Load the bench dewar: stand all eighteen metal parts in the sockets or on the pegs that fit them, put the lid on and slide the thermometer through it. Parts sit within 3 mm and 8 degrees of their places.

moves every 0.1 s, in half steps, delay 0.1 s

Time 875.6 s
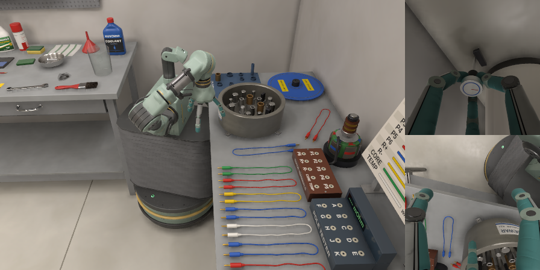C538 R498678505499600500527500596142t500418647i571541647m429541647e445656477 L508894747467592523516529406015t500516645i514492645m488493644e500779713

L484496496498500499500t501477486
L493496495t501477486
L496496492499500497500t501477486
L499496491499500497500t501477486
L498496489498500495500t501476486
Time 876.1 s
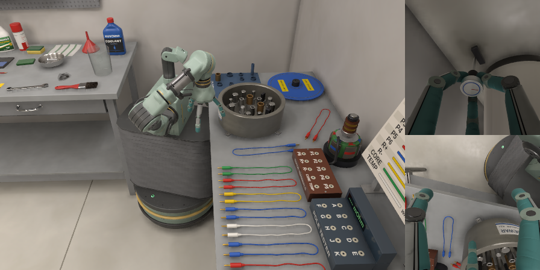C538 R498678505499600500527500596142t500418647i571541647m429541647e445656477 L506893746467592522516529406015t500516645i514492645m488493644e498777715

L497494486t501476485
L498494482496500494500t501477486
L497494480496500494500t501477486
L496494477496500494500t501477486e484488515
L496494477496500494500t501476486
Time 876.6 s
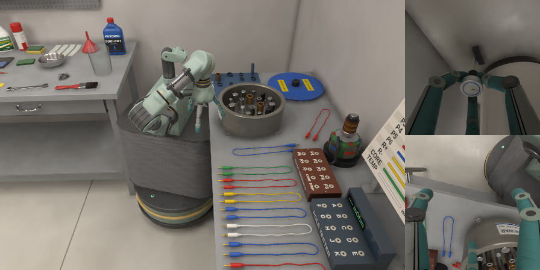C538 R498678505499600500527500596142t500418647i571541647m429541647e445656477 L506893743470593521517527405015t500516645i514492645m488493644e496775718

L498494478t501476486
L499494478498500495500t501477486
L500494477498500495500t501477486
L501496479496500494500t501477486
L501496479t501476486m522514485
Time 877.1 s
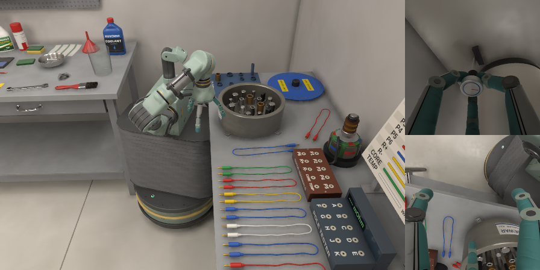C538 R498678505499600500527500596142t500418647i571541647m429541647e445656477 L505892738474595519518524405015t500516645i514492645m488493644e494773721

L501496481496500494500t501476486
L501498481t501476486
L501496481498500495500t501476486
L503496480498500495500t501476486
L502496482t501476486
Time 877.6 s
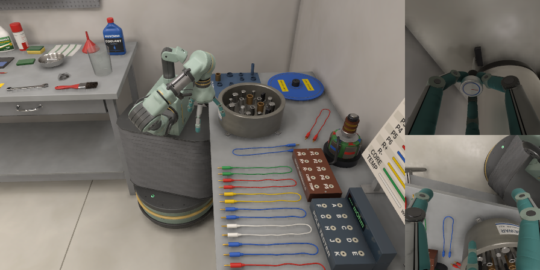C538 R498678505499600500527500596142t500418647i571541647m429541647e445656477 L506892734477596517519522404015t500516645i514492645m488493645e493771722

L502496484497500497500t501476486
L503496486t501476485
L503496491497500497500t501476485
L502496494t501476485
Lt501476486
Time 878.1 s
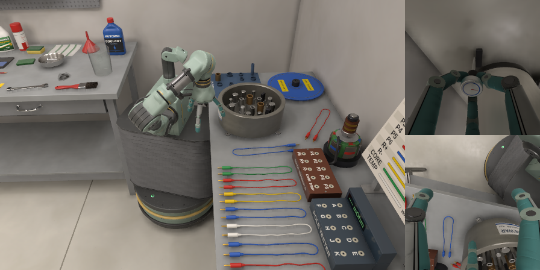C538 R498678505499600500527500596142t500418647i571541647m429541647e445656477 L506892732479596516519520404015t500516645i514492645m488493645e492771723

Lt501476486i472521477
Lt501476486
Lt501477486
Lt501477486
L500498500t501476486
L500498504t501476486
L501498509499498504500t501477486
L500498513497496509500t501477486
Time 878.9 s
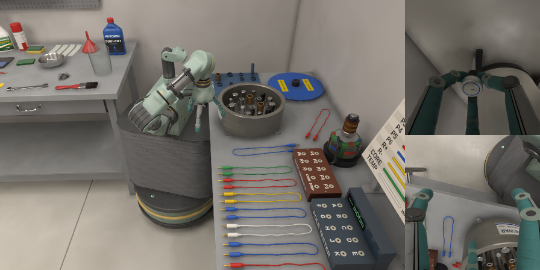C538 R498678505499600500527500596142t500418647i571541647m429541647e445656477 L506892732479597515519519404015t500516645i514492645m488493645e492770723

L496500516497496514500t501477486
L496502516496494518500t501476485
L494502515496494518500t501476485
L496502516494494517500t501477486
L496502511494496515500t501477486
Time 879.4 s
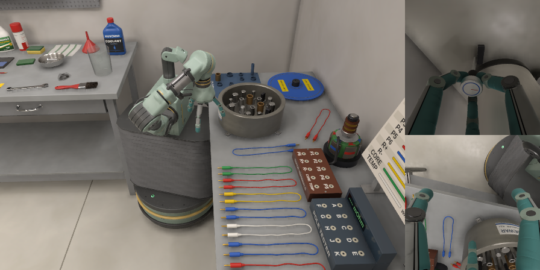C538 R498678505499600500527500596142t500418647i571541647m429541647e445656477 L506893735469594512521519404015t500516645i514492645m488493645e495773720

Lt501477486m521514485
L498498499t501477485
Lt501477485
L500496496t501477486i472521476
L500496496t501477486
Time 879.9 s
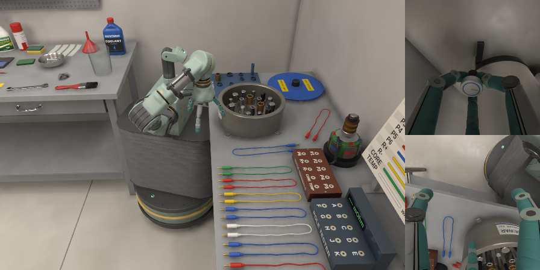C538 R498678505499600500527500596142t500418647i571541647m429541647e445656477 L505893735464593509521518404015t500516645i514492645m487493645e497776717

L499496491t501477486
L500496487t501477486
L502498484t501477486
L504498482t501477486
L505498481t502477486
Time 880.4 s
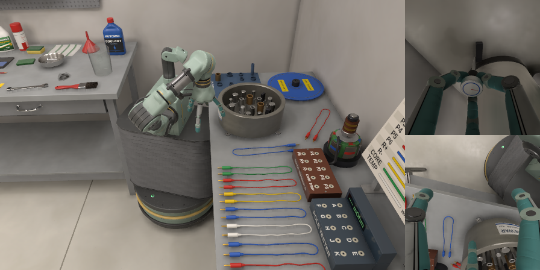C538 R498678505499600500527500596142t500418647i571541647m429541647e445656477 L505893733464593510521518404015t500516645i514492645m487493645e497776717

L506498479499498497500t502477486
L506496479t502477486
L506496479t502477486
L506496479t502477486
L506496479501500498500t502477486
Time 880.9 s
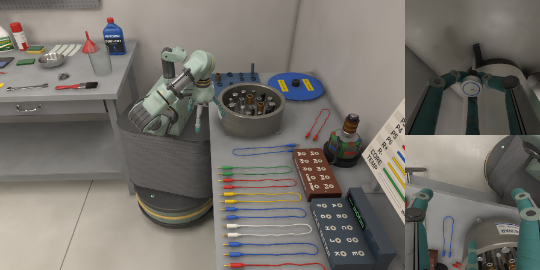C538 R498678505499600500527500596142t500418647i571541647m429541647e445656477 L506893730465593509521518404015t500516645i514492645m487493645e497775717

L508496479t502477486
L508496479t502477486
L506498479t502477486
L504498482t502477486
L504498484499500497500t502477486
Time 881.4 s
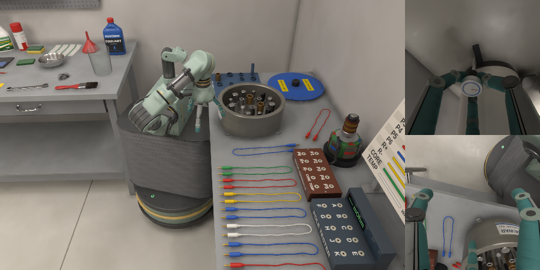C538 R498678505499600500527500596142t500418647i571541647m429541647e445656477 L508893725465593510521518404015t500516645i514492645m487493645e498775718

L502496488t502477486
L503496492t502477486
Lt502477486
Lt502477486
Lt502477486m521514486
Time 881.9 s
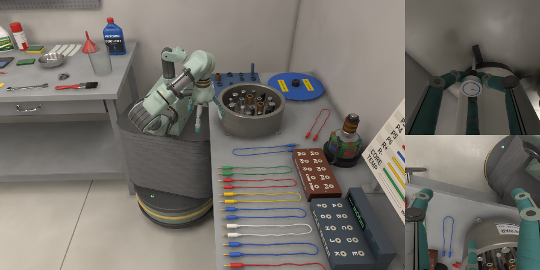C538 R498678505499600500527500596142t500418647i571541647m429541647e445656477 L508893723466594510522518404015t500516645i514492645m487493645e498774718

Lt502477486
Lt502477486
Lt502477486
L499498504t502477486
L498498506t502477486
L493498506t502477486
L490498503t502477486
Lt502477486
Lt502477486
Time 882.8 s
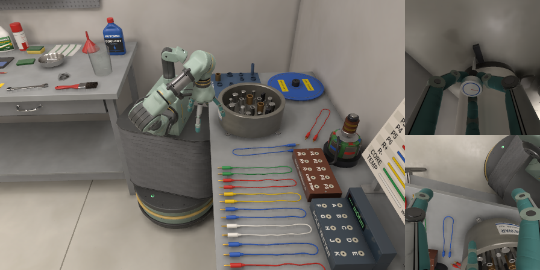C538 R498678505499600500527500596142t500418647i571541647m429541647e445656477 L507893724466594509521517404015t500516645i514492645m487493645e498774718

L499498497t502477486
L500498496t502477486
L498498493t502477486
L501496492t502477486
L502496490t502477486
L502496488498500499500t502477486
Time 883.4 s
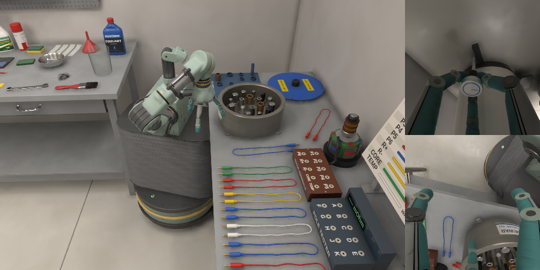C538 R498678505499600500527500596142t500418647i571541647m429541647e445656477 L507893723466594509521517404015t500516645i514492645m487493645e497774718

L504496484t502477486
L502496482497500497500t502477486
L505496481t502477486
L506496479t502477486
L506496479499500497500t502477486
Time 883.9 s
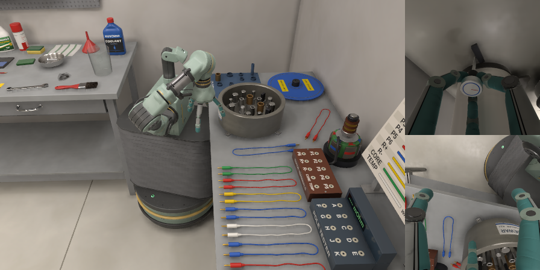C538 R498678505499600500527500596142t500418647i571541647m429541647e445656477 L508893720467594509522516404015t500516645i514492645m487493645e497774718

L506496477497500497500t502477486
L506496479t502477486
L508496479t502477486
L508496479496500499500t502477486
L508498479t502477486
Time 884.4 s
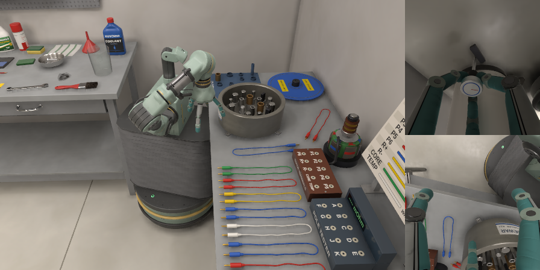C538 R498678505499600500527500596142t500418647i571541647m429541647e445656477 L509893716469595507522515404015t500516645i514492645m487493645e498774718

L507498481497498497500t502477486m521513486
L508498484t502477486
L507496488t502477486
Lt502477486
Lt502477486
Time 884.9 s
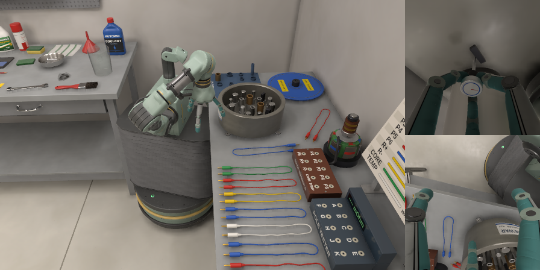C538 R498678505499600500527500596142t500418647i571541647m429541647e445656477 L511892713470595506523513403015t500516645i514492645m487493645e498774718

L501498498t502477486
Lt502477486
Lt502477486
Lt502477486
Lt502477486
L497498501t502477486
L496500505t502477486
L490500505t502477486
L483498500t502477486
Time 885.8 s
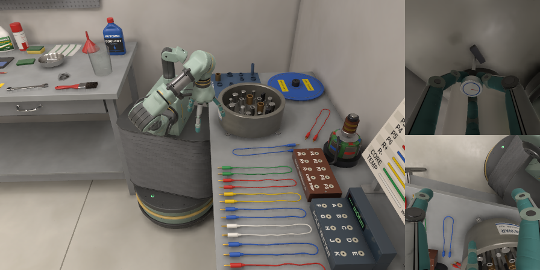C538 R498678505499600500527500596142t500418647i571541647m429541647e445656477 L511893712470595506523513403015t500516645i514492645m487493645e498774718

L481496495t502477486
L487496495t502477486
L493498495t502477486
L498500495t502477486
L500500494t502477486
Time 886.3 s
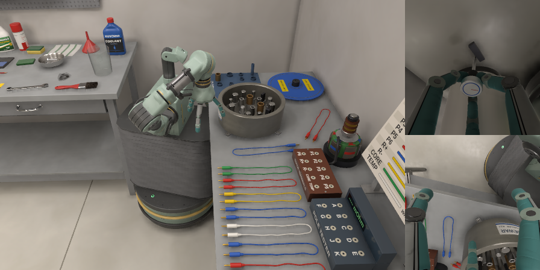C538 R498678505499600500527500596142t500418647i571541647m429541647e445656477 L508893712470595506523513404015t500516645i514492645m487493645e497774719

L503500492t502477486
L503498491499500497500t502477486
L503498491t502477486i472522475
L505496487t502477486
L507496486499500497500t502477486
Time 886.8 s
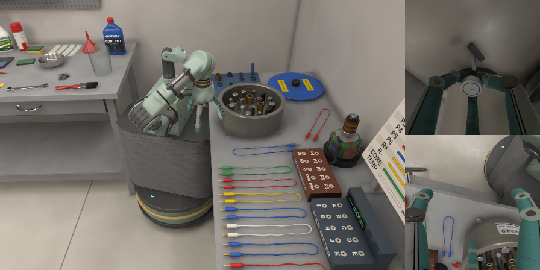C538 R498678505499600500527500596142t500418647i571541647m429541647e445656477 L509893710471595506523513403015t500516645i514492645m487493645e497774718

L509496480497500497500t502477487i472521476
L509496480t502477487
L511496481498500495500t502477486
L511496483t502476485
L513496483500500496500t502476485
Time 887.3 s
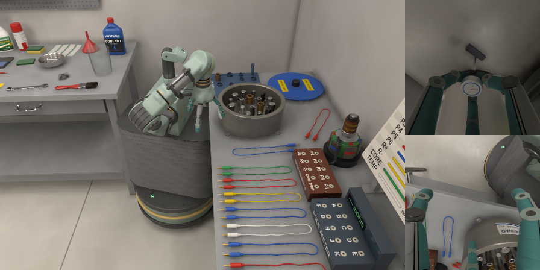C538 R498678505499600500527500596142t500418647i571541647m429541647e445656477 L510893707472596505523511403015t500516645i514492645m487493645e497774718

L513496483497500497500t502476486
L513496483497500497500t502477486i472521475
L513496483497500497500t502477486
L513496483t502477486
L512496485500500496500t502477486i472521476
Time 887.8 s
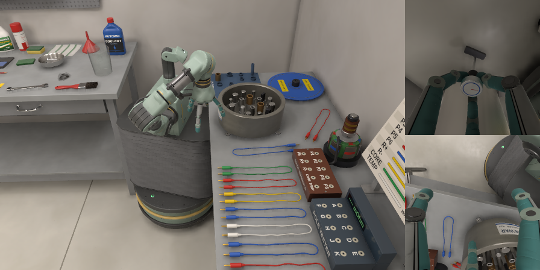C538 R498678505499600500527500596142t500418647i571541647m429541647e445656477 L513893704474597503523509403015t500516645i514492645m487493645e498774718

L509496488t502477486
L505496491t502477486
L504498495t502477486
Lt502477486
Lt502477486
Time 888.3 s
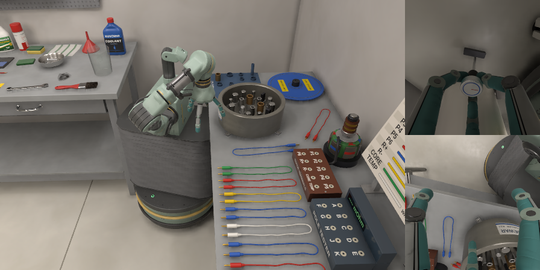C538 R498678505499600500527500596142t500418647i571541647m429541647e445656477 L515892702476597503523509403015t500516645i514492645m487493645e498775717

Lt502477486
Lt502477486
Lt502477486
Lt502477486
L497498501t502477486
L495500502t502477486
L497502508t502477486
L500500511t502477486
L505500510t502477486
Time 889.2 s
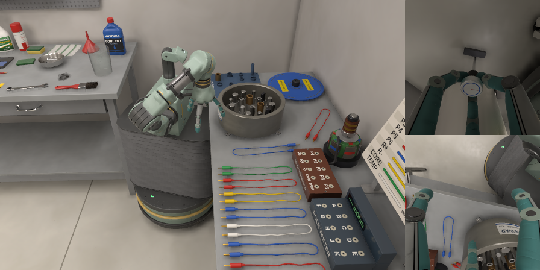C538 R498678505499600500527500596142t500418647i571541647m429541647e445656477 L514893702476597503523509403015t500516645i514492645m487493645e498775717

Lt502477486
L506498502t502477486
Lt502477486
L505496498t502477486
L506498496t502477486
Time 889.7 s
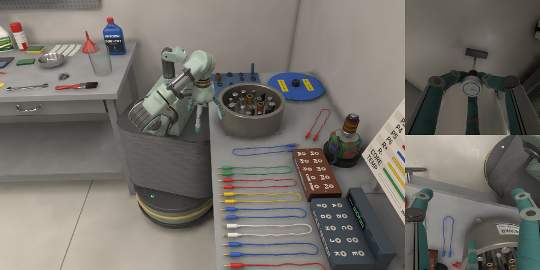C538 R498678505499600500527500596142t500418647i571541647m429541647e445656477 L515893703476597503523509403015t500516645i514492645m487493645e498775717

L508496495499500497500t502477486
L509496493t502477486
L510496489500500496500t502477486
L514496486500500496500t502477486
L515496482498502495500t502477486
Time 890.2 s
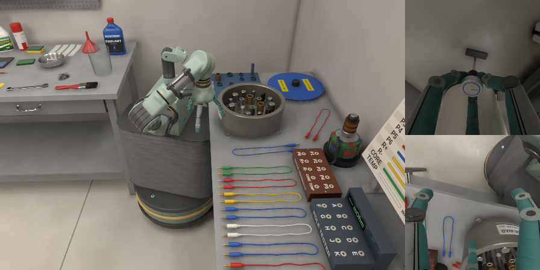C538 R498678505499600500527500596142t500418647i571541647m429541647e445656477 L517893702477597503523508403015t500516645i514492645m487493645e499775717

L513496481498502495500t502477486
L513498481498502495500t502477486
L511498483500500496500t502477486
L511498483500500496500t502477486
L507496486500500496500t502477486
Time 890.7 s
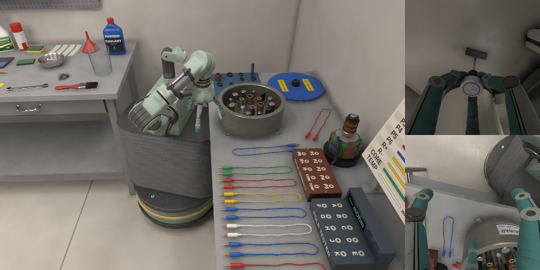C538 R498678505499600500527500596142t500418647i571541647m429541647e445656477 L520893698480598502523507403015t500516645i514492645m487493645e499776716

L505496487t502477486
L503496491t502477486m521513485
Lt502477486
Lt502477486
Lt502477486
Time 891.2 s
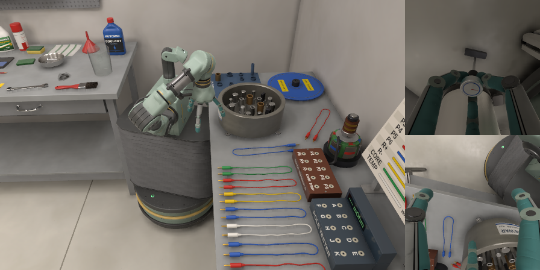C538 R498679505499600500527500596142t500418647i571541647m429541647e445656477 L521893696482598502523506403015t500516645i514492645m487493645e500776716

Lt502477486
Lt502477486
Lt502477486
R498494499 L500494500t502477486
R498482499e502482501 L500480500t502477486e494486500
R498462499e502464501 L500462500t502477486e496468500
R497446501e501448503 L500444500t502477486e495450502
R497438501e500440504 L500438500t502477486e499442504
R498442499e502444501 L500442500t502477486e499444502
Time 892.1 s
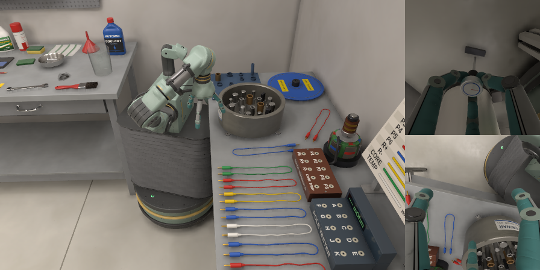C538 R498673505499600500527500596142t500418647i571541647m429541647e445652478 L521887696482598502523506403015t500516645i514492645m487493645e499772716

R498454499e504456495 L500456500t502477486e500456496
L498474499t502477486
Lt502477486
Lt502477486
Lt502477486
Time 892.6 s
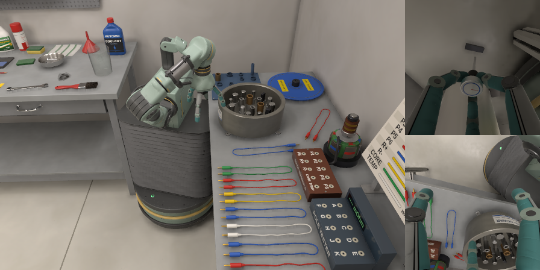C538 R498666505499600500527500596142t500418647i571541647m429541647e445644477 L521881696482598502523506403015t500516645i514492645m487493645e499764716

Lt502477486
Lt502477486
Lt502477486
L503490503t502477486
L505480508t502477486
L510462514t502477486
L514448520t502477486
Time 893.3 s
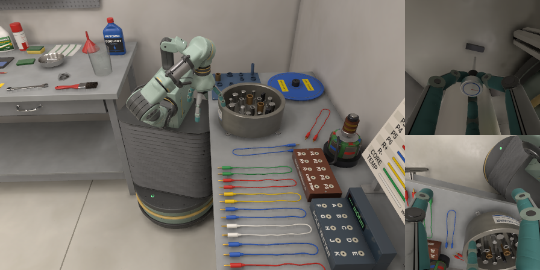C538 R498666505499600500527500596142t500418647i571541647m429541647e445644478 L521879697482598502523506403015t500516645i514492645m487493645e499763716

L517428528t502477486
L523410536t502477486
L528392545t502477486
L531378550t502477486
L534370553500496500500t502477486
